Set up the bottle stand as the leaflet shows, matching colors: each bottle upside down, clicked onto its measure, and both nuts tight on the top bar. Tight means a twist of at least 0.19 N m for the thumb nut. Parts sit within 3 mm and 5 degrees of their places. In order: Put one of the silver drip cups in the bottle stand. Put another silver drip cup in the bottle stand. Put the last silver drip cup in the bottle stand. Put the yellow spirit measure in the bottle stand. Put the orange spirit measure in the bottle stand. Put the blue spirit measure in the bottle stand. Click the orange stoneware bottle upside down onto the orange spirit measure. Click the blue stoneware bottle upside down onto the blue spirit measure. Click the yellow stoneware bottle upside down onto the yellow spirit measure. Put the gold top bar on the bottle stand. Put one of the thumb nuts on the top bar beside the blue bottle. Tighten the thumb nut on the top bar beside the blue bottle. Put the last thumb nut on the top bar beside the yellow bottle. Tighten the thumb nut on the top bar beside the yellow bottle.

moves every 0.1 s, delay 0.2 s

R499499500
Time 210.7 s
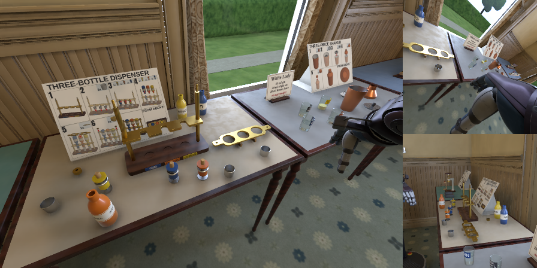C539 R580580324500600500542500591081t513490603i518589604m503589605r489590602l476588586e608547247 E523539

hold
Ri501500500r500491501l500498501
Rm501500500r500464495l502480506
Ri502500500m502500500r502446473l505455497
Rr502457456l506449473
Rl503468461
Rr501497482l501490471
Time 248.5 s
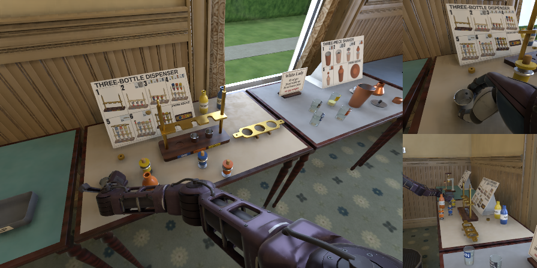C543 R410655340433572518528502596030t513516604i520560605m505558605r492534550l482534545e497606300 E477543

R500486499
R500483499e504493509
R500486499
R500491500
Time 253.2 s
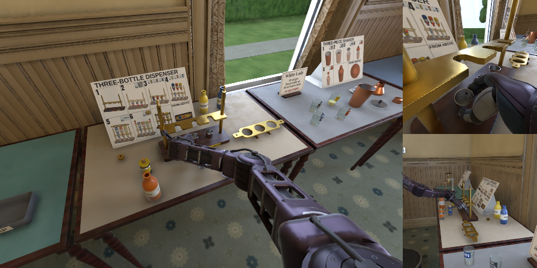C543 R474650389454576546573502568029t513517604i520559605m505558605r492534550l482534545e531600316 E477543

hold
Rt501503500i500498500
Rt500501500i500500501m500500501
Rt500498500i500502500m500502500
Rt500496500i500504500m500505500
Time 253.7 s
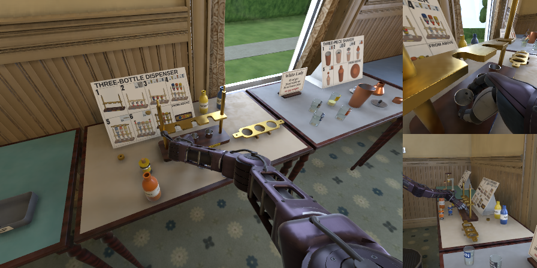C543 R474651389454576546573502568030t513516604i520560605m505557605r492534550l482534545e531600316 E477543

Rt500492500i500509499m500512500r500500501l500500501
Rt500494500i500507500m500513500r500500503l500500502
Rt500497500m500512500r500500504l500500502
Rm500508500l500500502
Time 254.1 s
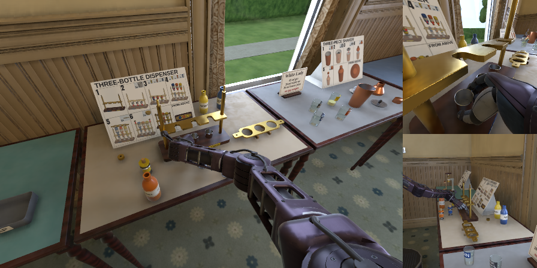C543 R474651389454576546573502568038t513512605i520564606m505562605r492534550l482534545e531600316 E477543

Rt500501500
Rm500502500r500500501l500500501
R503496494500499499500m499500500r500500501l500500501
R510490485500496498500m499499500l501499502
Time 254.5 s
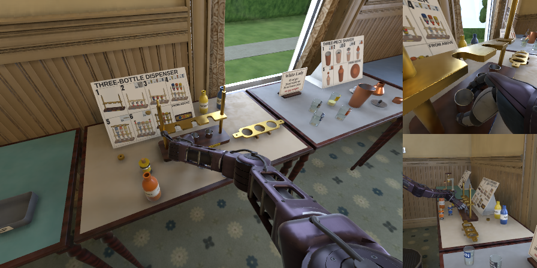C543 R474651389454576546573502568049t513509605i520569606m506573605r492534554l482534548e531600316 E477543

R512484476499490495500m500496500
R508482470499483491500
R499482467499477489500
R492482468499474488500e525484505
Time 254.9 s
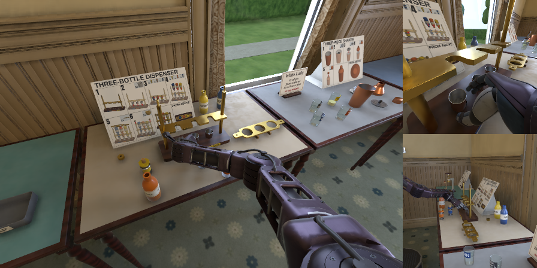C543 R478647384454578543569500572048t513510605i520569606m505572605r492534555l482533550e539600316 E477543

R485480470499474488500e517480507
R480477472500474489500
R474475475500474489500
R469476478499474487500
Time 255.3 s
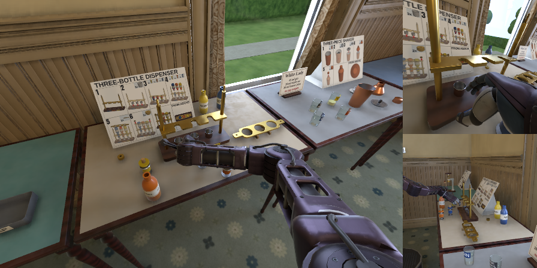C543 R476640372456585528541492591047t513510605i520569606m505570605r492534555l483533550e549594318 E477543

R465478480498475485500
R463481484498477484500e472476513
R462483486498478483500
R461485488498478482500
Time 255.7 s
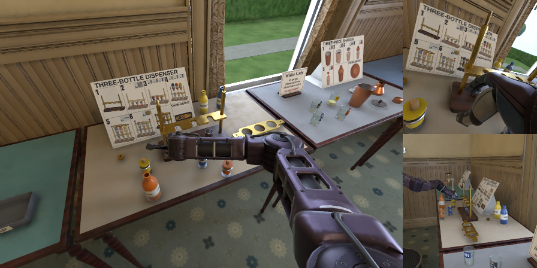C543 R465631362465593513506489599047t513510605i520569606m505570605r492534555l483533550e546587321 E477543

R462491489498479481500
R463498490498481481500
R471507493499486485500
R484515496499492492500
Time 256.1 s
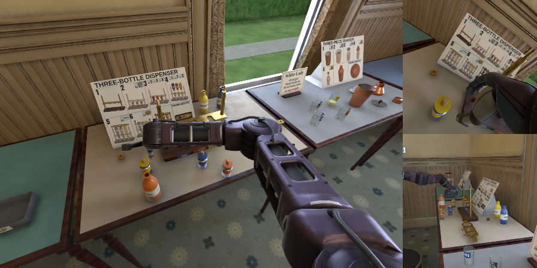C543 R451626358486599502474494596047t513510605i520569606m505570605r492534555l483533550e531578325 E477543

R495515498
R500509499
hold
hold
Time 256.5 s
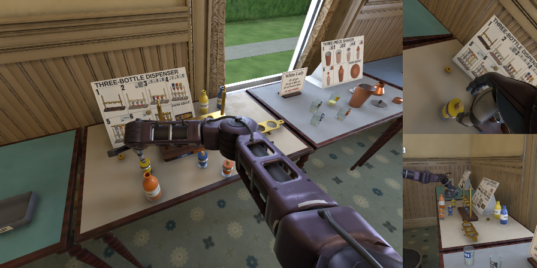C543 R444631356500600499460501592047t513510605i520569606m505570605r492534555l483533550e520578324 E477543

hold
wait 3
R499506499501500500500t500505500i500495500m500495501
R499513499
R499516498i500494500m500495500e497506498
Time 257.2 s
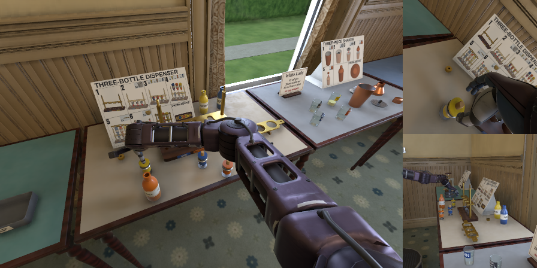C543 R444632356500600500461500592047t513510605i520569606m505570605r492534555l483533550e520578324 E477543

R499514498t500504500m500495500
R499508498i499497499m500497499
Rt500509499i499494499m500495499r500500499l500500499
R500500499t500503499i500498499m500498499r500499500l499500500
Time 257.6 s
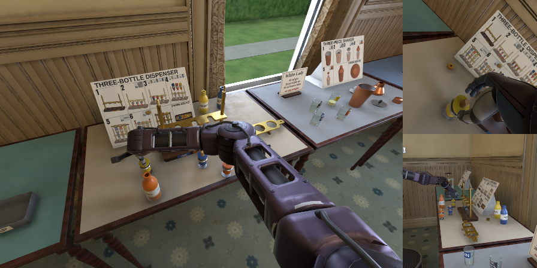C543 R444637356500600500461500592035t513515605i520562606m505563606r492534555l483533550e519581323 E477543

Rt500499500i500501500m500500501l500500501
Rm500501501r500500501l500500501
Rt500506501i499497500m498496501
Ri499497501
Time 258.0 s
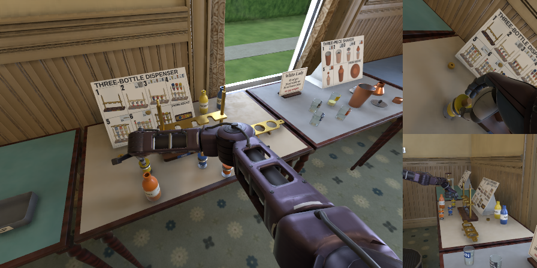C543 R444638356500600500461500592027t513520604i520559605m505560605r492533555l482533550e519581323 E477543

Rt500508500i499497500m498495500
Rt501510499i500497500m499495499
Rt501510499i500497500m500495499
Rt501511498i500497500m500495499
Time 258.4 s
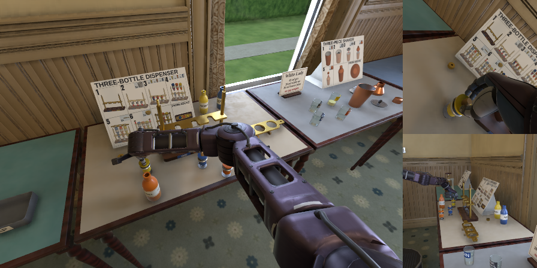C543 R444638356500600500461500592020t513525605i519557605m503556606r492534556l482533550e519581323 E477543

Rt501512497i499497500m500495499
Rt501514495m500495499
Rt500514495m501495499
Rt500514495i500496500
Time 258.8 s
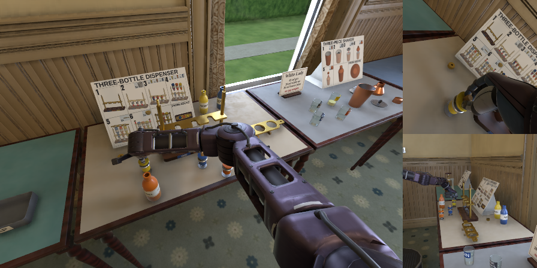C543 R444638356500600500461500592007t514534604i519556606m503552605r492534556l482533550e519581323 E477543

Rt499513495i500496500
Rt498511495
Rt497508496i499494499
R500499499
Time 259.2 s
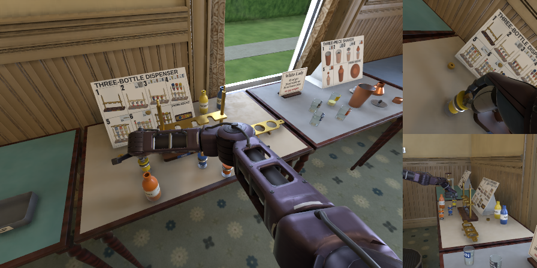C543 R444638356500600500461499592005t514538603i519559607m503551606r492534556l482533550e519581323 E477543

R500493499
R500487499
R499483499
R499484498
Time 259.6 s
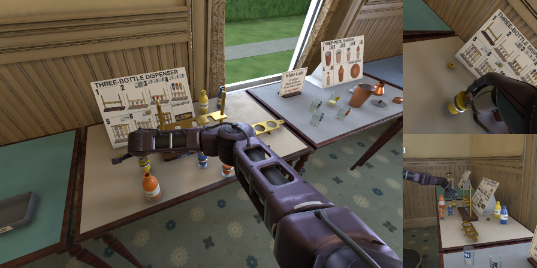C543 R444637356500600500461500592005t513537603i519558607m503551606r492534556l482533550e519581323 E477543

R499490499
hold
hold
hold
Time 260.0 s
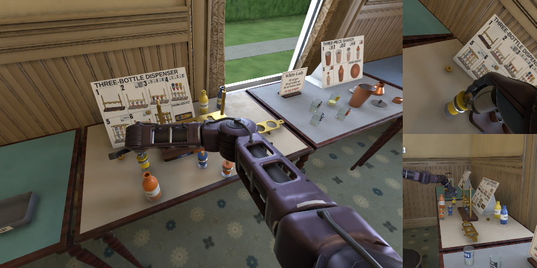C543 R444632356500600500461499592005t513537603i519558607m503551606r492534556l482533550e520578324 E477543

hold
hold
R500499499
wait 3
R514496504500504501500
R529492510500509502500
R544489517500513503500e538494505
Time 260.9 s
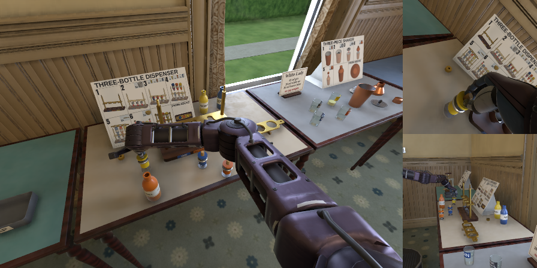C543 R444632356500600500461500592005t513537603i519558607m503551606r492534556l482533550e520578324 E477543

R550489520500515504500e540492504
R552490523500516503500
R552491524501517503500
R551491525501517502500
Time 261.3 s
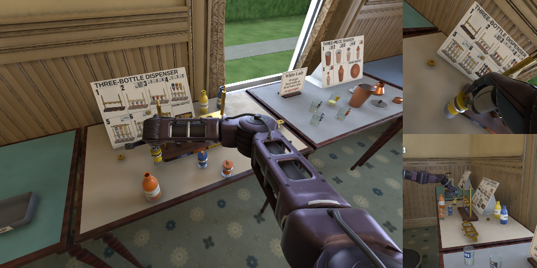C543 R459629362496600501475498597005t513537603i519558607m503551606r492534556l482533550e533577325 E477543

R551492526501517501500
R550491526501517500500e526492497
R551490525501518499500e524489497
R552488524500520499500e521481498
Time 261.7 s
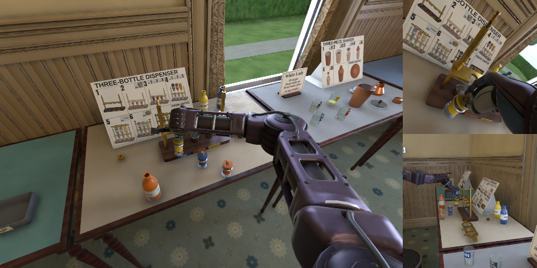C543 R479626373493600503499497600005t513537603i519558607m503551606r492534556l482533550e547576325 E477543

R551486522499520499500e515475500
R551485523498521499500e511472500
R547487523497520499500e506474500
R531495523498515499500e494486503
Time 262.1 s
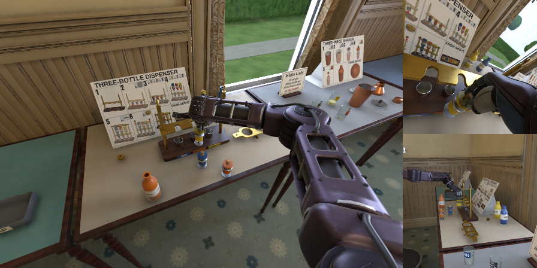C543 R500621383494600505525497597005t513537603i519558607m503551606r492534556l482533550e555568324 E477543

R513504521499508499500e486498504
R501505513
hold
hold
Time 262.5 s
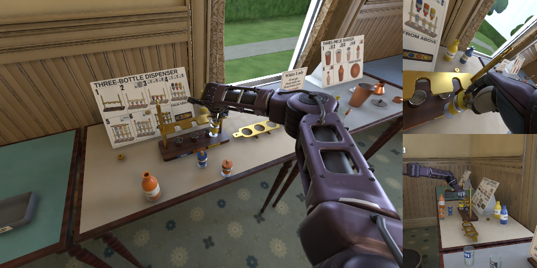C543 R513620392496600502545500590005t512537603i519558607m503551606r492534556l482533550e554562325 E477543

hold
R500499499
hold
hold
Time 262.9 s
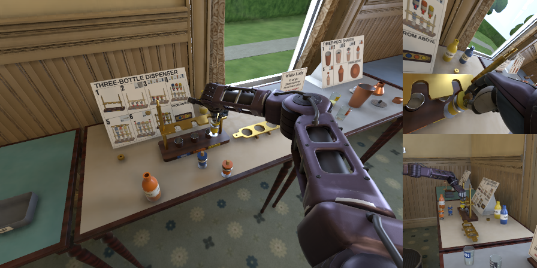C543 R513621394496600502545500589005t512537603i519558607m503551606r492534556l482533550e553563325 E477543

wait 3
R498499499501501499500
R497499498502501498500
R497499498503500498500
R497499498504499498500
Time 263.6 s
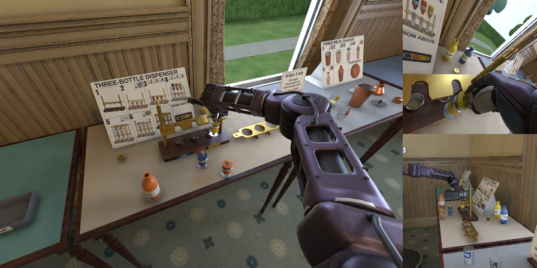C543 R513621394497600503545499589005t512537603i519558607m503551606r492534556l482533550e552563325 E477543

R497499498504500498500
R497499497503500497500
R497499497503500497500
R497498498503500497500
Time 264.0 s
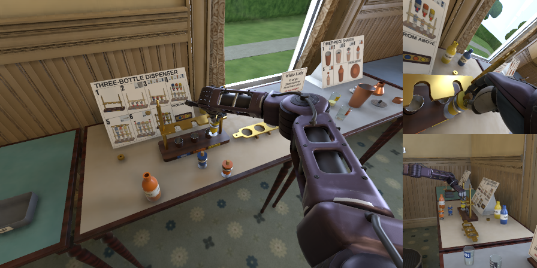C543 R512621393500600508545493589005t512537603i519558607m503551606r492534556l482533550e552563325 E477543

R497498498503500498500
R497499499503500498500
hold
hold
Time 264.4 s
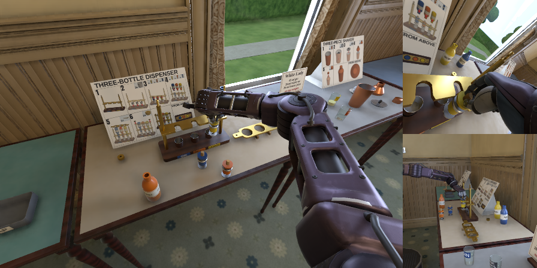C543 R511621393503599512545488589005t512537603i519558607m503551606r492534556l482533550e551563325 E477543

hold
R500498498501500500500
hold
hold
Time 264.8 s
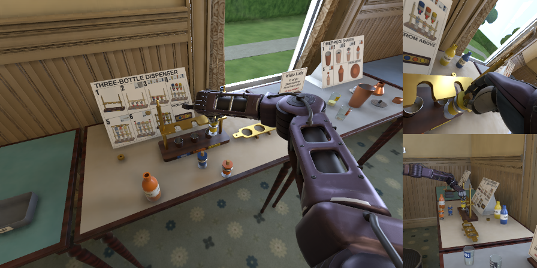C543 R511621393504599513545487589005t512537603i519558607m503551606r492534556l482533550e551564325 E477543

R499499499
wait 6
R500498498
hold
hold
hold
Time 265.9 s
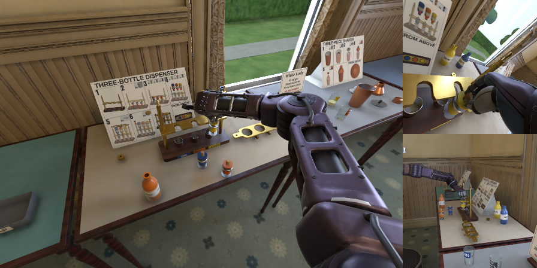C543 R511621393504599514545486588005t512537603i519558607m503551606r492534556l482533550e551564325 E477543

R498499500500500499500
R497499503501500499500
R496499506501500499500
R496499507
R497498504
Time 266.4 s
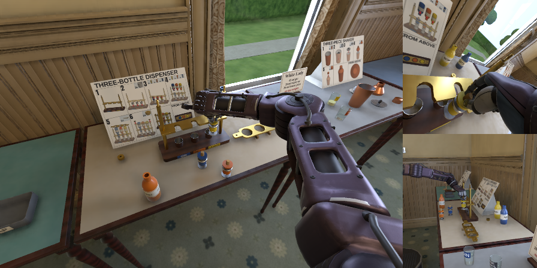C543 R511621394505599514544485588005t512537603i519558607m503551606r492534556l482533550e550564325 E477543

R498498501
hold
hold
hold
hold
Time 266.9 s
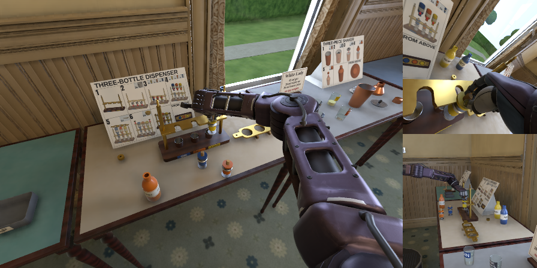C543 R510621396505599514544485588005t512537603i519558607m503551606r492534556l482533550e548564326 E477543

hold
R497498506
R494499512
R492499515
R493499513
R495499509
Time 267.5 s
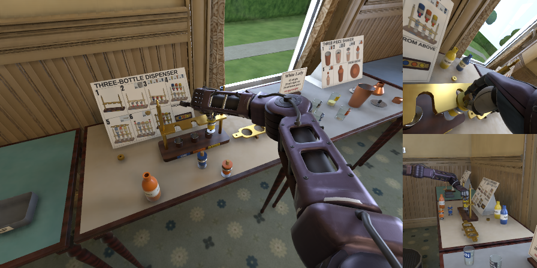C543 R508621399505599514545485588005t511536603i519557607m503551606r492534556l482533550e545565326 E477543

R496499506
R497499504
hold
R499499499t500501499m501496498
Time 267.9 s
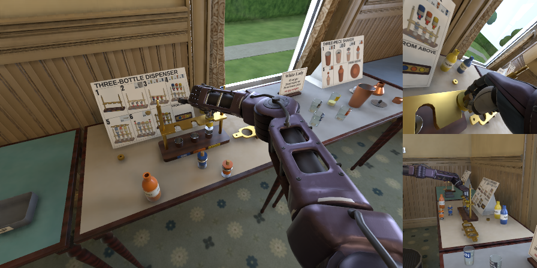C543 R507621403505599514545485588005t511536603i519556607m503551606r492534556l482533550e539566327 E477543

R499499498t501502500
R499499498t501503499
Rt501505499
Rt502507498
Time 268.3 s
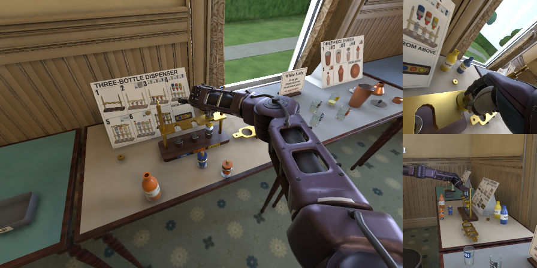C543 R507621403505599514545485588006t511535604i519556607m503551606r492534556l482533550e539566327 E477543

Rt502508498
hold
Rt500501500i500498500m500498499
Rt500499500i500499500m500499500
Rt500497500i500502500m500502500
Rt500495500i499504500m500504500
R498492497t500486500i499509499m500510499
R498480494t501481500i500506499m501512499e507487500
R503477485499494501500t501486500i501501498m501511498e525482498
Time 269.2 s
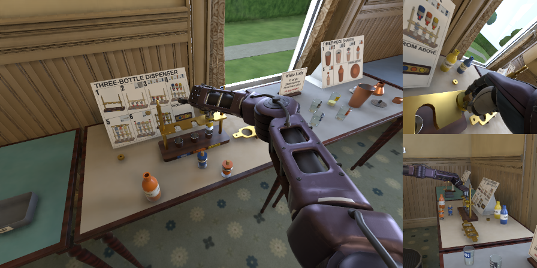C543 R507621403505599514544485588012t511533604i518560607m503555606r492534556l482533550e539566327 E477543

R511488469496485502500t501494500m502502499
R518503457493478504500i501498499m501497500
R520514452492474504500i501499500
R518518451492473502500
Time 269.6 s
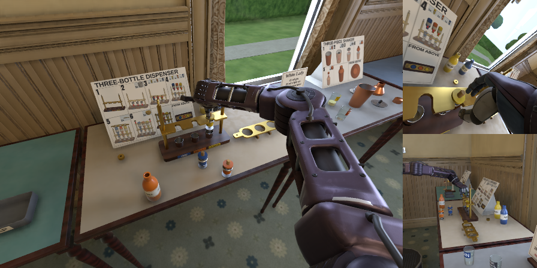C543 R509615395502599512533488594034t512517604i519562605m505565605r492534556l482533550e550560326 E477543

R516518450493472500500m500499500e549501476
R516514449494473500500
R517510447496473499500
R516509448498475498500
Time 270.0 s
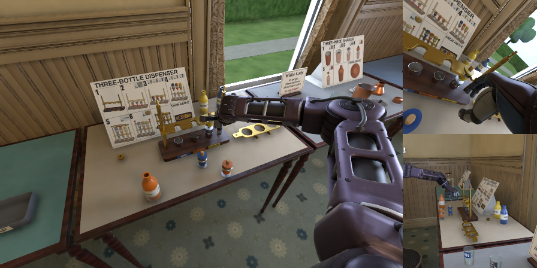C543 R516621376497600502497498600032t512517604i520562605m505562605r492534556l482533550e572561317 E477543

R515511451500478498500
R511516463500484498500
R506521480500491499500
R502519493
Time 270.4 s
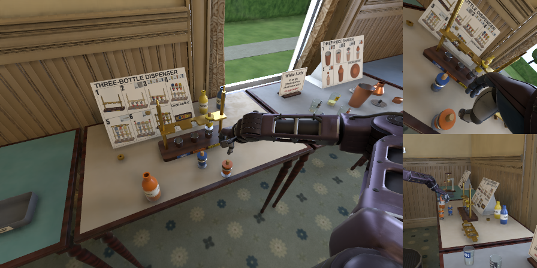C543 R523625357499600500465499594032t512517604i520562605m505562605r492534556l482533550e587562306 E477543

hold
hold
hold
R499500500
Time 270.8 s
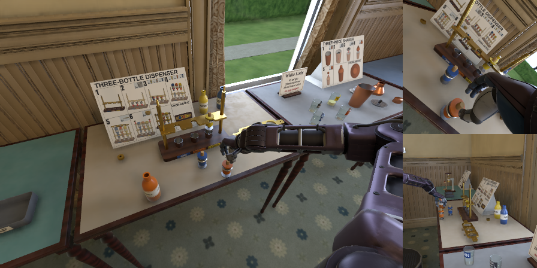C543 R524631354500600500461500592032t512517604i520562605m505562605r492534556l482533550e590564303 E477543

R499500500
hold
hold
hold
hold
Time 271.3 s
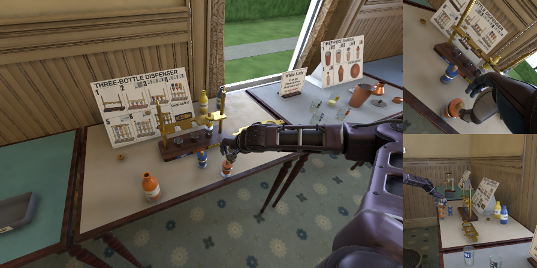C543 R524631354500600500461500592032t512517604i520562605m505562605r492534556l482533550e589564304 E477543

R499500500
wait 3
R500508500500500499500
R501515500
R501519499
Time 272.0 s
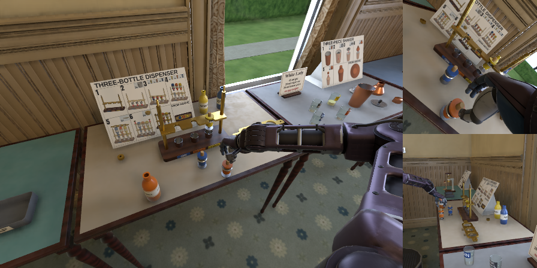C543 R524631354500600500461500592032t512517604i520562605m505562605r492534556l482533550e589564304 E477543

R501516500
R500511499
R499504499
hold
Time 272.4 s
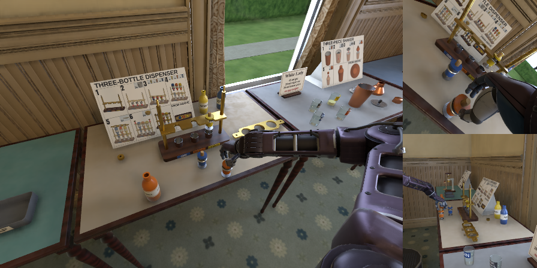C543 R524638355501600500461500592032t512517604i520562605m505562605r492534556l482533550e588567305 E477543

hold
Rt501505500i498497500m499496500
Rt500507501i499497501m498496501
Rt500507501i499497501m498496501
Rt500508500i500497500m499496500
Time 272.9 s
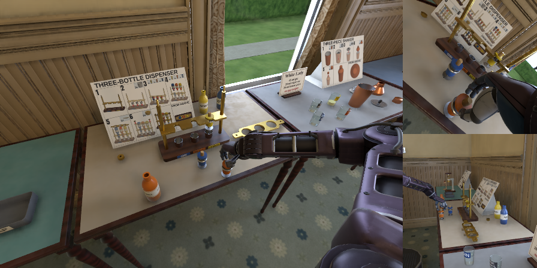C543 R524639355500600500461500592028t513520604i519560605m504560605r492534556l482533550e588567305 E477543

Rt500511499i500497500m499496500
Rt500514498i500496500m500495500
Rt500515496
Rt500515496i500496500
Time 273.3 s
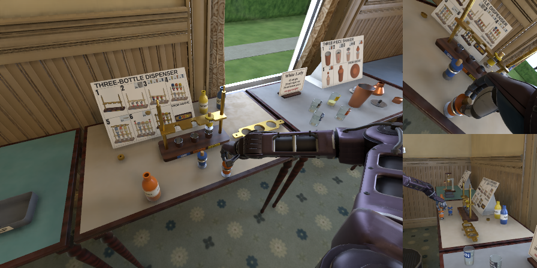C543 R524639355500600500461500592018t512527605i519557606m502559607r492534556l482533550e588567305 E477543

Rt500515496i499495500
Rt500514495i499495499
hold
Rt499508497i499493498
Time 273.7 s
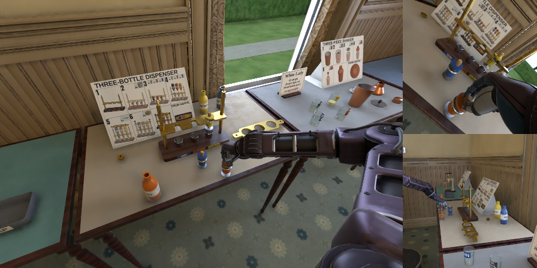C543 R524638355500600500461500592013t512532605i518553606m502562608r492534556l482533550e588567305 E477543

Rt500511496
R499498499t500514495
R500492500i500495499e502494499
R500486500500499500500m501492498e503491498
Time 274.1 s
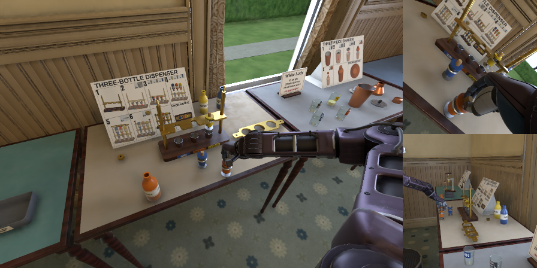C543 R524638355500600500461500592012t511532604i518552606m502562608r492534556l482533550e588567305 E477543

R499483499t502514495
R499487498
R499493499
hold
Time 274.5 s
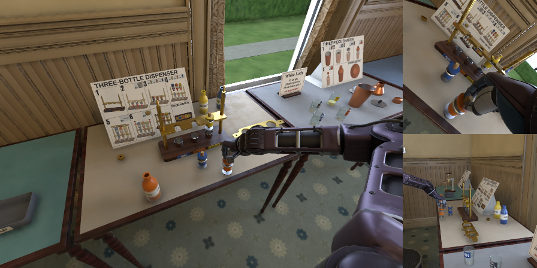C543 R524634355500600500460500592011t510534604i519553606m502563609r492534556l482533550e589565304 E477543

hold
hold
Rt500498501
hold
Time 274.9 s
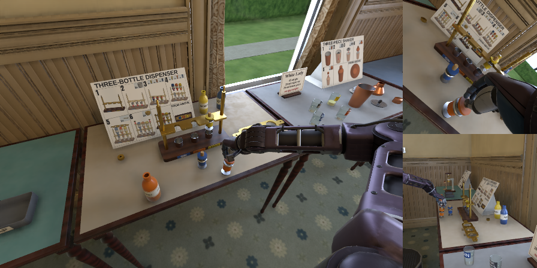C543 R524633355500600500460500592000t511542601i518549606m502556607r492534556l482533550e589564304 E477543

hold
hold
hold
hold
